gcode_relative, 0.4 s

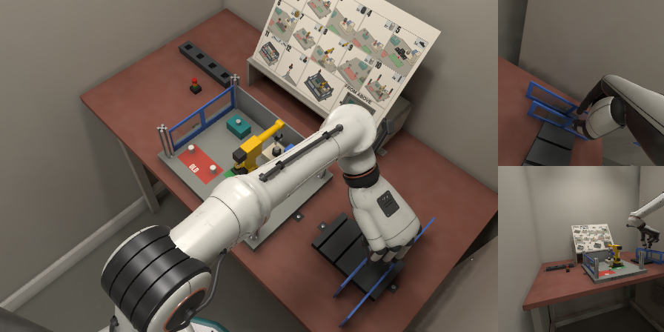R 608 -14 136, 0 -7 -100, 12 -99 7, 3, tips 21 49 177, 22 85 179, 9 62 105, -14 57 94, -30 55 85. Base. Camera 200 -142 956, 28 45 -85, 85 -52 0

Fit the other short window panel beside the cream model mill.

G91 G1 X0.4 Y-1.1 Z-28.8 A0.0 B0.1 C0.5 S2.7
